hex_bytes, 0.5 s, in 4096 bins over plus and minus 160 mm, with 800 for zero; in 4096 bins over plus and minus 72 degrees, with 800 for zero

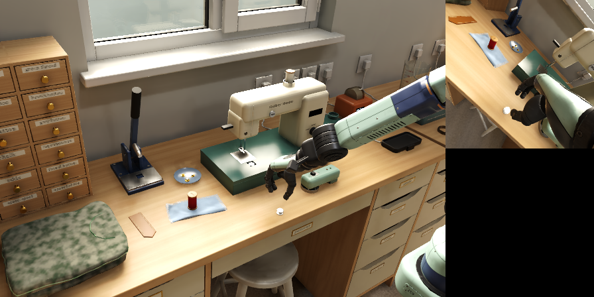R 185 690 887, 0 100 0, -69 0 72, 33, tips 15 23 125, 24 71 125, 6 71 125, -10 40 66, -21 39 60. Camera 771, 2 53 85, 100 -3 0

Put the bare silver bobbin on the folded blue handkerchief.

7F47EB816800800800A4F800800800800800800800800800800800800800800800
